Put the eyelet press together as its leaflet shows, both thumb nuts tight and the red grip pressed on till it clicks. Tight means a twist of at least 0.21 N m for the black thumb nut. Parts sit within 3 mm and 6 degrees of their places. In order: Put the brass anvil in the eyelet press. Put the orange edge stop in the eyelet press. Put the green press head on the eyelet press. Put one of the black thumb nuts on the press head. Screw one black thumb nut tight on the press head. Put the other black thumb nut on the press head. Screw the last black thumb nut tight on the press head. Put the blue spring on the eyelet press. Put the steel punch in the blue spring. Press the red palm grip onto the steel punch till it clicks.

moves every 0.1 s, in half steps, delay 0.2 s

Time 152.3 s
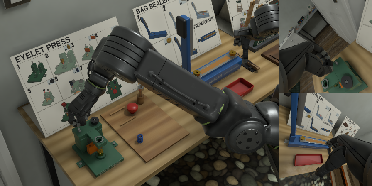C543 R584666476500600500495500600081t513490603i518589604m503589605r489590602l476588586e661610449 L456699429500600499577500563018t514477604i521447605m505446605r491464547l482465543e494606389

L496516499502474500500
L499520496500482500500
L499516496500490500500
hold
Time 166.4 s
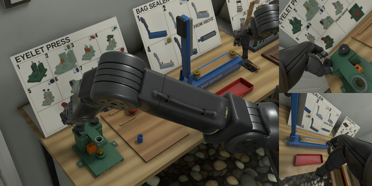C543 R584666476500600500495500600081t513490603i518589604m503589605r489590602l476588586e662610449 L454708430500600500548500413019t512479605i520447605m505446605r492464548l482465543e492608369

L504496497500586500500
L504496497500584500500
L504496497500584498500
L504496497500586498500
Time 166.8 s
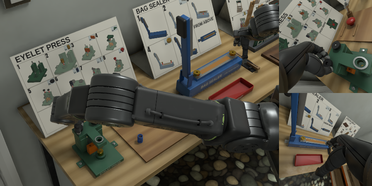C543 R584666476500600500495500600081t513490603i518589604m503589605r489590602l476588586e662610449 L454708430499600500500500400019t513478604i520447605m505446605r492464547l482465543e489616364

L504496497500586500500
L504496497500578500500
L504496497500564500500
L504496497500544498500
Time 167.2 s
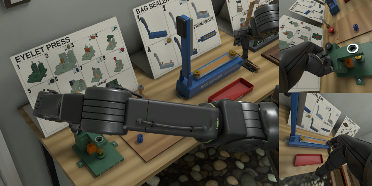C543 R584666476500600500495500600081t513490603i518589604m503589605r489590602l476588586e662610449 L454708430500600500451500413019t514478604i520446605m505446605r492464547l482465543e485625367

L504496497500524500500
hold
hold
Lt502479493m500508497
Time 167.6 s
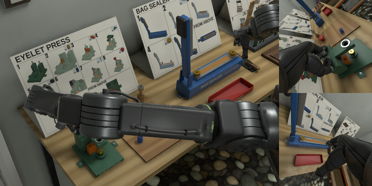C543 R584666476500600500495500600081t513490603i518589604m503589605r489590602l476588586e662610449 L454708430500600500427500431019t514478604i520446605m505446605r492464547l482465543e483631370

Lt502477492i498513496
Lt501482495i498510497m500507497
Lt500494499i499503499m500502499
Lt500501500i500499500m499500500
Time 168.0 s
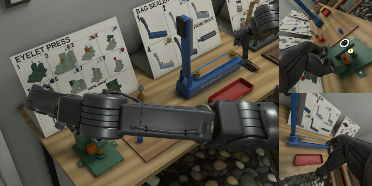C543 R584666476500600500495500600081t513490603i518589604m503589605r489590602l476588586e662610449 L454708430500600500426500432019t514478604i520446605m506446605r492464547l482465543e483631371

Lt500501500i500499500m500499500
Lt500501500i500498500m500498500
Lt501502500i500498500m500498500
Lt500505500i500494500m500494500r500501501l500501501
Lt500507500i500491500m500491500r500500503l500500502
Lt499505500i500493500r500501504l500501503
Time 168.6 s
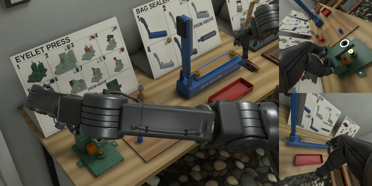C543 R584666476500600500495500600081t513490603i518589604m503589605r489590602l476588586e662610449 L454708429500600500427500432025t514481605i520443606m505443605r492464547l482465543e483631370

Lm500496500r500503504l501502503
Lr500502504l501502504
Lr500501504
L502496498500496500500l500500503
